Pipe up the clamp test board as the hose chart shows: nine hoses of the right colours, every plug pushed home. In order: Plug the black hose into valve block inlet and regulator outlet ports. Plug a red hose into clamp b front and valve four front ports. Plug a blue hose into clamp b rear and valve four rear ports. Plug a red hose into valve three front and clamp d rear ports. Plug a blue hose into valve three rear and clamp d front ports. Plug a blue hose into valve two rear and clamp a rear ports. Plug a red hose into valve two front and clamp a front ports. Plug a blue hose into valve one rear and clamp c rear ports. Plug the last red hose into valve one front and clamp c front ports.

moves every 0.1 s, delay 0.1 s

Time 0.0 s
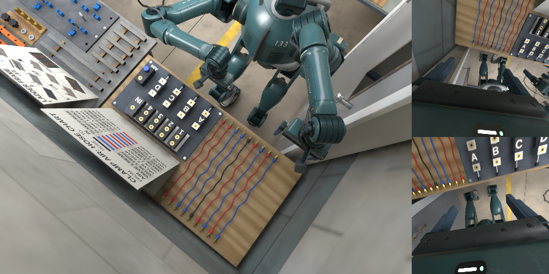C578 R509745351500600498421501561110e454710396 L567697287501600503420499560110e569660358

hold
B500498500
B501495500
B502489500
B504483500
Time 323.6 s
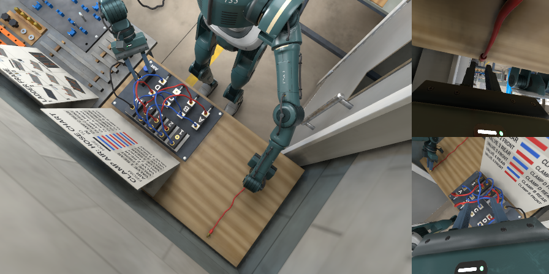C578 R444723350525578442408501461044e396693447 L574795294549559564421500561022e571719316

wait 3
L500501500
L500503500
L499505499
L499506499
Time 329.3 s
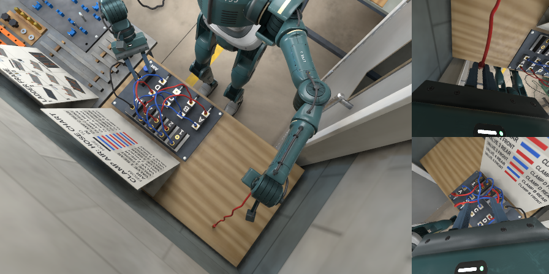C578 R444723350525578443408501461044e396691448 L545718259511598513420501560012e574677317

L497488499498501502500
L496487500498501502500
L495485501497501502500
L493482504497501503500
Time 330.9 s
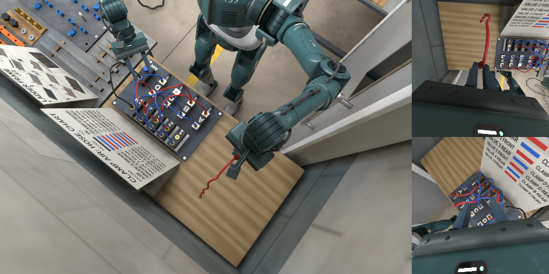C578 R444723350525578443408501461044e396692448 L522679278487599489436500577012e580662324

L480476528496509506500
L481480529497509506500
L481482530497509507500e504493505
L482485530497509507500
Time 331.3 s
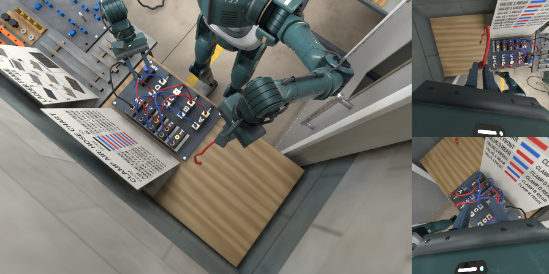C578 R444723350525578443408501461044e396692448 L515670288478597487445499584012e580660326

L483487531497510507500
L482489531498510507500
L482490530498509507500
L482491530498510507500
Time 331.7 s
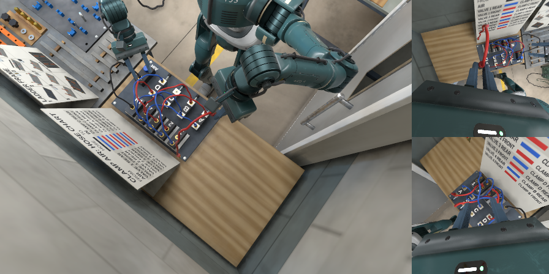C578 R444723350525578443408501461044e396692448 L506664301466593486458498591012e582658327

L483491531498510507500e501497503
L484490532498510507500
L484489533498510507500
L484489532498510506500
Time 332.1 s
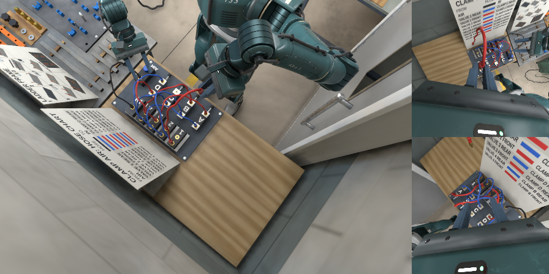C578 R444723350525578443408501461044e396692448 L498661313456589488471498596012e582657328

L485490530498509506500
L486491526499508506500
L487492522499507505500e497495502
L489493519499506504500
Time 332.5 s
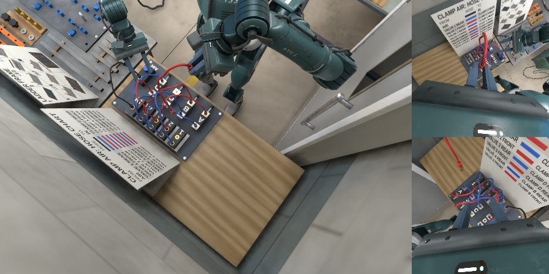C578 R444723350525578443408501461044e396692448 L491656326447584492484499599012e580656328

L491494517499506504500
L493496514499505503500
L494497510499503502500
L496497507499502502500
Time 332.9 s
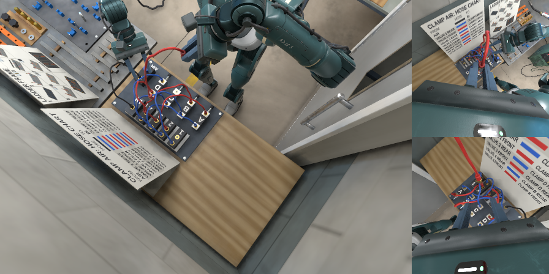C578 R444723350525578443408501461044e396692448 L487654333442581495493500600012e578655329

L498498504
hold
hold
hold
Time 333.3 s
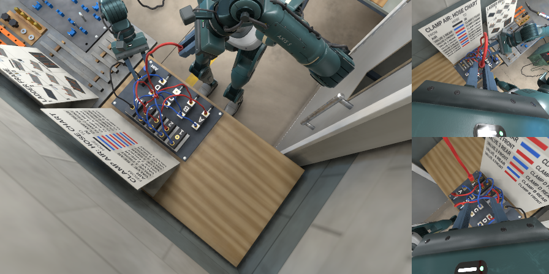C578 R444723350525578443408501461044e396692448 L486653335441580496494501600012e578654329

hold
hold
hold
hold
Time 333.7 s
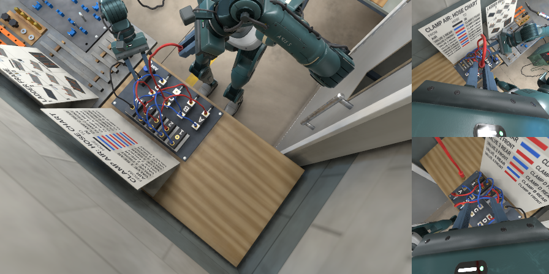C578 R444723350525578443408501461044e396692448 L486653335441580496494501600012e578654329

hold
hold
hold
hold
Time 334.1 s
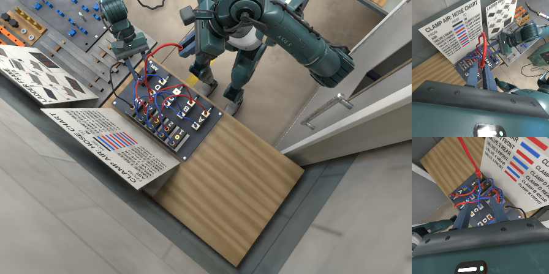C578 R444723350525578443408501461044e396692448 L486653335441580496494501600012e578654329

hold
hold
hold
hold
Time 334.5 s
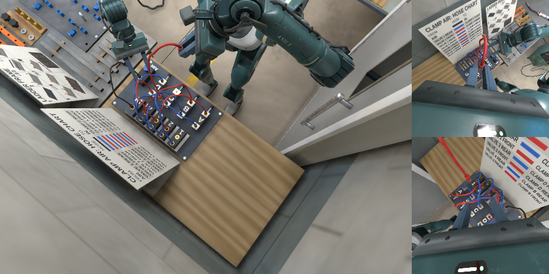C578 R444723350525578443408501461044e396692448 L486653335441580496494501600012e578654329

hold
hold
hold
hold
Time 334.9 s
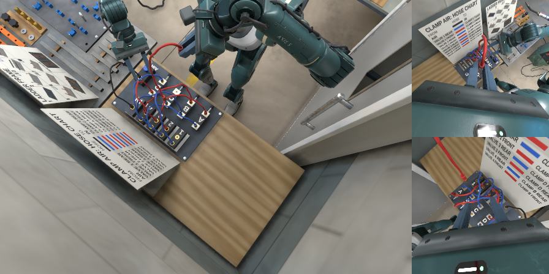C578 R444723350525578443408501461044e396692448 L486653335441580496494501600012e578654329

hold
hold
hold
hold
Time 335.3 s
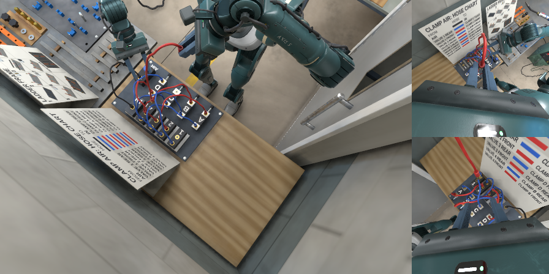C578 R444723350525578443408501461044e396692448 L486653335441580496494501600012e578654329

hold
hold
hold
hold
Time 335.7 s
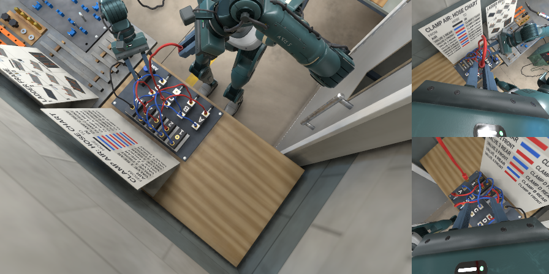C578 R444723350525578443408501461044e396692448 L486653335441580496494501600012e578654329

hold
hold
hold
hold
